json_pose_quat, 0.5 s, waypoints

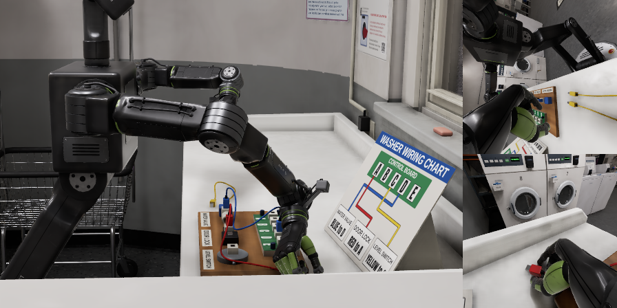R 536 -338 867, 48 -42 -77, -66 -76 0, 15, tips 15 25 124, 15 68 125, 7 43 74, -10 40 66, -21 39 60. L 344 320 1033, 40 -41 -82, 72 69 0, 17, tips 15 -24 125, 15 -70 126, 7 -43 74, -10 -40 66, -22 -39 59. Base. Camera 376 -1820 1478, -1 98 -22, 100 1 0
{"right": {"position": [0.536, -0.338, 0.867], "rotation": [0.118, 0.881, -0.329, 0.319], "gripper": 0.015, "thumb": [0.015, 0.025, 0.124], "index": [0.015, 0.068, 0.125], "middle": [0.007, 0.043, 0.074], "ring": [-0.010, 0.040, 0.066], "little": [-0.021, 0.039, 0.060]}, "left": {"position": [0.344, 0.320, 1.033], "rotation": [0.275, 0.373, 0.878, -0.116], "gripper": 0.017, "thumb": [0.015, -0.024, 0.125], "index": [0.015, -0.070, 0.126], "middle": [0.007, -0.043, 0.074], "ring": [-0.010, -0.040, 0.066], "little": [-0.022, -0.039, 0.059]}, "base": [0.000, 0.000, 0.000]}

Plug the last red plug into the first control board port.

{"right": {"position": [0.536, -0.338, 0.862], "rotation": [0.119, 0.881, -0.328, 0.319], "index": [0.015, 0.068, 0.126]}, "left": {"thumb": [0.016, -0.024, 0.125], "middle": [0.007, -0.043, 0.075], "little": [-0.021, -0.039, 0.059]}}
